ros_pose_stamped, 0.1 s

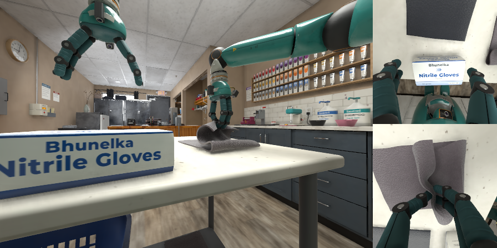R 548 -288 926, -1 0 -100, -100 -10 1, 0, tips 0 -12 145, 12 5 148, -12 3 146. L 504 53 1038, 0 0 -100, 0 -100 0, 126, tips 0 75 145, 12 -74 147, -12 -74 147. Head -20 0. Camera 173 -30 926, 94 -33 0, -33 -94 0
right_pose: {position: {x: 0.5479, y: -0.2877, z: 0.9265}, orientation: {x: 0.740, y: -0.672, z: -0.005, w: 0.005}}
right_gripper: {position: 0.0000}
right_thumb: {thumb_x: 0.0000, thumb_y: -0.0121, thumb_z: 0.1454}
right_index: {index_x: 0.0115, index_y: 0.0049, index_z: 0.1478}
right_middle: {middle_x: -0.0115, middle_y: 0.0031, middle_z: 0.1456}
left_pose: {position: {x: 0.5040, y: 0.0526, z: 1.0385}, orientation: {x: -1.000, y: 0.000, z: 0.001, w: 0.002}}
left_gripper: {position: 0.1261}
left_thumb: {thumb_x: 0.0000, thumb_y: 0.0751, thumb_z: 0.1454}
left_index: {index_x: 0.0115, index_y: -0.0740, index_z: 0.1466}
left_middle: {middle_x: -0.0115, middle_y: -0.0740, middle_z: 0.1466}
head: {pan: -0.341, tilt: -0.004}

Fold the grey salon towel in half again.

right_pose: {position: {x: 0.5854, y: -0.2840, z: 0.9065}, orientation: {x: 0.740, y: -0.672, z: -0.001, w: 0.003}}
right_thumb: {thumb_x: 0.0000, thumb_y: 0.0203, thumb_z: 0.1252}
right_index: {index_x: 0.0115, index_y: -0.0227, index_z: 0.1308}
right_middle: {middle_x: -0.0115, middle_y: -0.0201, middle_z: 0.1321}
left_pose: {position: {x: 0.5040, y: 0.0527, z: 1.0388}, orientation: {x: -1.000, y: 0.000, z: 0.002, w: 0.002}}
